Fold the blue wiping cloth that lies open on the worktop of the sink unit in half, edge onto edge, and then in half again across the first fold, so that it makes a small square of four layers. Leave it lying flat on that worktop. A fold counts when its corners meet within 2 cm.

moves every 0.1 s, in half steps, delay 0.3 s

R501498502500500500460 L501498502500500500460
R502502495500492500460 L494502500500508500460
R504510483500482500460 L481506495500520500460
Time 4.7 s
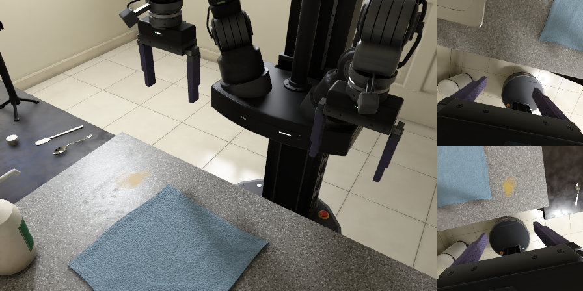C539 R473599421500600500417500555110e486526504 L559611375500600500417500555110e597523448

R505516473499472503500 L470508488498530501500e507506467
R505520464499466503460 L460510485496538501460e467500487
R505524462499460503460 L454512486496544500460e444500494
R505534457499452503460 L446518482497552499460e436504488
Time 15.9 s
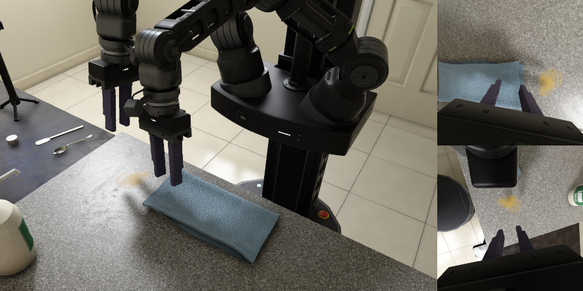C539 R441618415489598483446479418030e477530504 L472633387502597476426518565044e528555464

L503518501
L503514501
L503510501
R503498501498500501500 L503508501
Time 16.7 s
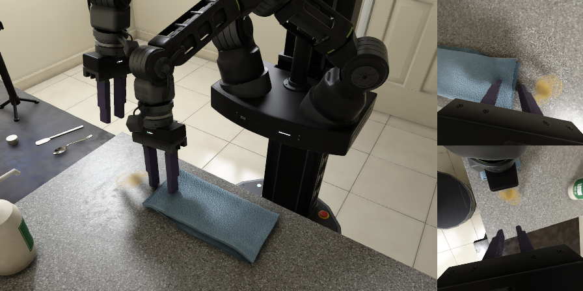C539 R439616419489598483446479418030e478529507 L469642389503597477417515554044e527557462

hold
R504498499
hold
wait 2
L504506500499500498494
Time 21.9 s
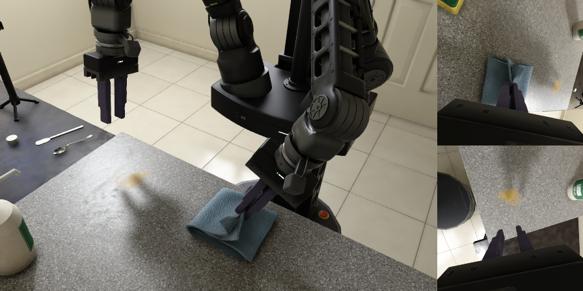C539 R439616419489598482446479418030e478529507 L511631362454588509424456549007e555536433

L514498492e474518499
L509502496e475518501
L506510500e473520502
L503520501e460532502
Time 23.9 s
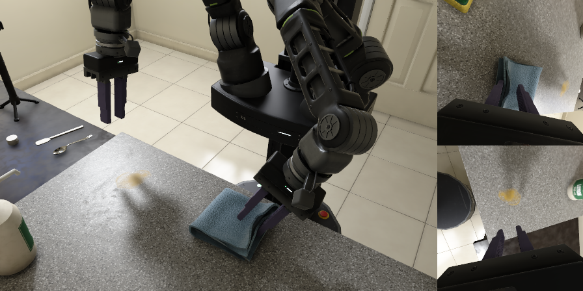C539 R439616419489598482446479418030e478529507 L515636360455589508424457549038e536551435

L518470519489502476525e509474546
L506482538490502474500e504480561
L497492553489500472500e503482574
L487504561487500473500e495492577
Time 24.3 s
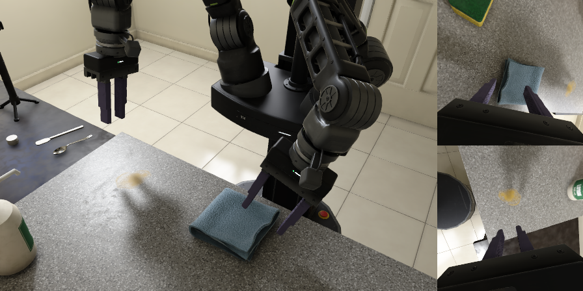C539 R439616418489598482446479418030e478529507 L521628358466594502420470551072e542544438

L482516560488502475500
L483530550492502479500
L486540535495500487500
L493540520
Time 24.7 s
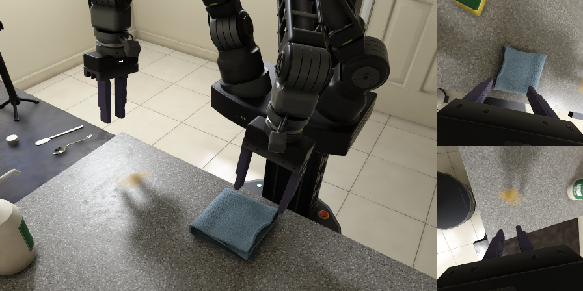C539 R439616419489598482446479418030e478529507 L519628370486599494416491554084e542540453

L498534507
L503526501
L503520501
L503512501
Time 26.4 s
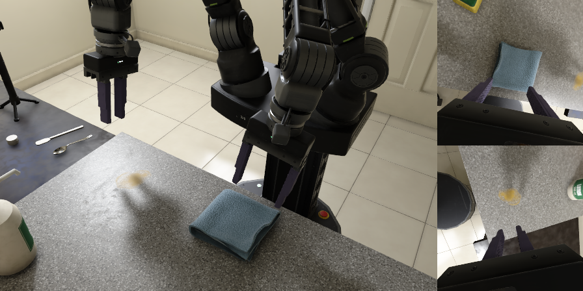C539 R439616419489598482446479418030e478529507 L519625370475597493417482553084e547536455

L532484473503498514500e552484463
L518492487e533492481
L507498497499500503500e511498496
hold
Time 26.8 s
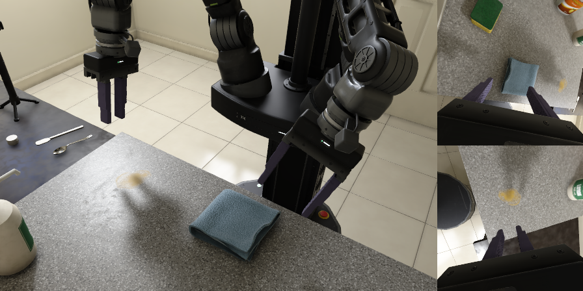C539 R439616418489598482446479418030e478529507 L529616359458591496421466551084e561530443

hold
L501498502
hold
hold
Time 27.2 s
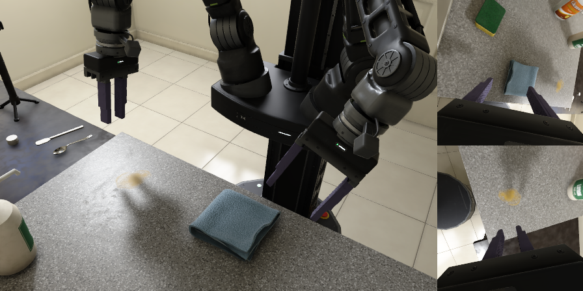C539 R439616419489598482446479418030e478529507 L532615357455589496422463551084e565529440

hold
hold
hold
hold
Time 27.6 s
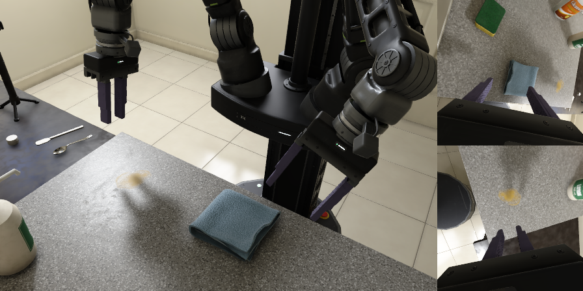C539 R439616419489598482446479418030e478529507 L531615357455589496422463550084e565529440

hold
hold
hold
hold
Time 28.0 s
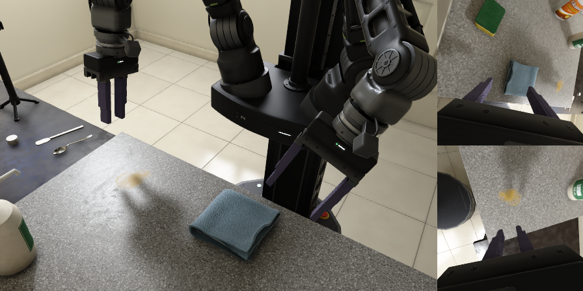C539 R439616419489598482446479418030e478529507 L531615357455589496422463550084e565529440

done
